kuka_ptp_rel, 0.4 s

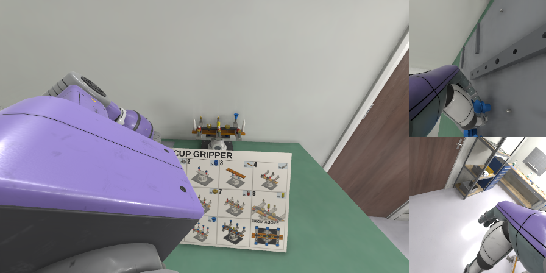R joints 45 110 21 99 103 -91 23, 380 -438 475, 0 0 -100, 98 -18 0, 96, tips 15 -12 123, 21 106 124, 4 106 125, -13 107 122. L joints 71 109 -102 91 58 -68 93, 31 700 33, -58 -8 -81, 17 -99 -3, 11, tips 15 -27 124, 15 -63 125, 7 -44 72, -10 -41 64. Torso joints 432. Base. Head 63 32. Camera 127 80 517, 39 76 -52, 89 -45 0

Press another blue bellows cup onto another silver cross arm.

L: PTP_REL {A1 -0.10, A2 2.58, A3 2.34, A4 1.97, A5 0.29, A6 -1.60, A7 -1.81}
L: GRIP(0.0)
L: SET_thumb({thumb_x 0.0, thumb_y -4.9, thumb_z -1.5})
L: SET_index({index_x 0.6, index_y 4.1, index_z -1.9})
L: SET_middle({middle_x 0.1, middle_y -0.2, middle_z -2.7})
L: SET_ring({ring_x 0.0, ring_y -0.1, ring_z -2.8})
